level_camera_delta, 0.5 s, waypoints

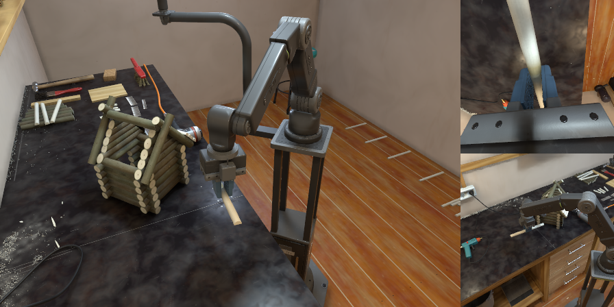R -36 529 626, -4 100 -4, 95 5 31, 15. Camera 701, -2 56 83, 100 4 0

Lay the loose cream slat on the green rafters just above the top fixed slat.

R475393661488464518485
